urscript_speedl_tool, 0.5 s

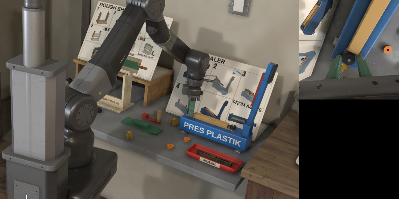R 246 785 1689, 0 100 0, -1 0 -100, 32. Base. Camera 866, 4 40 91, 100 -10 0

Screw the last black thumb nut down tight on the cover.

speedl(in_tool([0.001, 0.001, 0.000, 0.00, -0.01, 0.48]), a=5)
rq_move(226)
set_base([0.000, 0.000, 0.000])
